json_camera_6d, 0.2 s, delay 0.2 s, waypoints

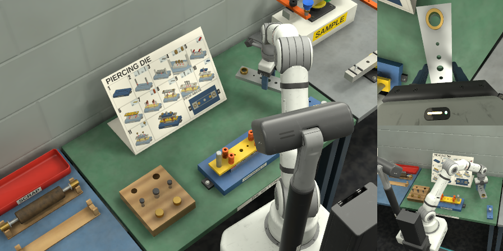R 292 -165 2023, 5 64 76, 48 -69 55, 58. Base. Camera 1556, -5 -65 -76
{"arm": {"position": [0.292, -0.165, 2.023], "rotation": [-0.876, -0.340, 0.341, 0.479, -0.687, 0.547], "gripper": 0.058}, "base": [0.000, 0.000, 0.000]}

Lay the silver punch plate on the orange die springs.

{"arm": {"position": [0.248, -0.114, 1.925], "rotation": [-0.995, -0.034, 0.093, 0.086, -0.765, 0.638], "gripper": 0.049}, "base": [-0.001, 0.000, 0.000]}
